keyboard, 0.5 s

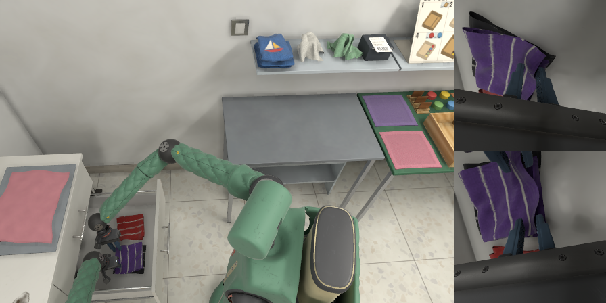R -519 1700 657, 29 92 -28, -95 26 -16, 20. L -504 1700 566, 23 95 21, -95 27 -16, 20. Base. Camera 2120, 2 79 61, 100 -3 0

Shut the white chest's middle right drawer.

R> a2 j2 L> a3 j3
